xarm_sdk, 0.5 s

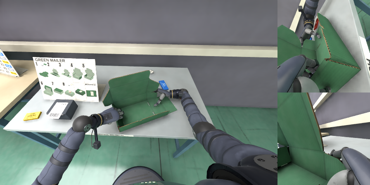R 568 -182 32, -24 82 -52, 77 49 41, 83, tips 19 0 125, 19 100 125, 4 97 125, -13 98 122, -27 96 106. L 451 73 46, 44 -3 -90, -23 96 -14, 23, tips 15 -40 124, 21 -78 126, 4 -79 125, -12 -75 122, -27 -87 110. Base. Head -10 48. Camera 126 -12 623, 66 -12 -74, -17 -98 0
right.set_servo_cartesian([567.6, -181.8, 32.0, 141.4, -48.3, 153.5])
right.set_gripper_position(737)
right.move_thumb(19.5, 0.1, 125.0)
right.move_index(19.5, 99.8, 124.6)
right.move_middle(4.1, 97.1, 125.4)
right.move_ring(-12.8, 97.9, 121.8)
right.move_little(-27.4, 96.5, 106.3)
left.set_servo_cartesian([451.5, 72.6, 45.9, -170.9, 24.6, -163.0])
left.set_gripper_position(203)
left.move_thumb(15.4, -40.2, 123.6)
left.move_index(21.0, -77.6, 125.6)
left.move_middle(4.1, -78.6, 124.5)
left.move_ring(-12.2, -74.6, 121.8)
left.move_little(-26.7, -87.1, 109.7)
base.move(0.0, 0.0, 0.0)
head.move(-10.0, 48.1)

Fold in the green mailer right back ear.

right.set_servo_cartesian([561.3, -178.4, 23.0, 139.0, -45.7, 162.6])
right.set_gripper_position(825)
right.move_thumb(-1.4, -12.4, 118.6)
right.move_index(21.9, 94.9, 126.4)
right.move_ring(-12.7, 98.0, 121.8)
right.move_little(-27.7, 97.8, 105.7)
left.set_servo_cartesian([452.6, 71.9, 44.9, -171.0, 24.4, -163.0])
left.set_gripper_position(63)
left.move_thumb(16.4, -44.2, 121.6)
left.move_index(20.8, -74.6, 125.0)
left.move_middle(4.5, -78.2, 124.5)
left.move_ring(-12.1, -73.5, 121.7)
left.move_little(-27.3, -90.3, 108.5)
base.move(-0.1, 0.0, 0.0)
head.move(-9.9, 48.0)
